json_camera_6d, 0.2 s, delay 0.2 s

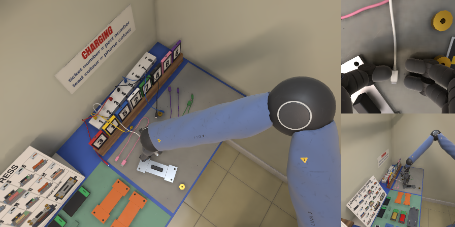R -72 177 1060, -1 36 93, 76 -60 24, 18, tips 0 -21 159, 15 19 160, -15 20 160. Base. Camera 1880, 1 -35 -94
{"arm": {"position": [-0.072, 0.177, 1.060], "rotation": [-0.646, -0.715, 0.268, 0.763, -0.601, 0.235], "gripper": 0.018, "thumb": [0.000, -0.021, 0.159], "index": [0.015, 0.019, 0.160], "middle": [-0.015, 0.020, 0.160]}, "base": [0.000, 0.000, 0.000]}

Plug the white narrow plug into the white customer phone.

{"arm": {"position": [-0.079, 0.175, 1.058], "rotation": [-0.645, -0.716, 0.267, 0.764, -0.602, 0.234], "gripper": 0.019, "thumb": [0.000, -0.022, 0.159], "index": [0.015, 0.020, 0.160], "middle": [-0.015, 0.020, 0.160]}, "base": [0.000, 0.000, 0.000]}
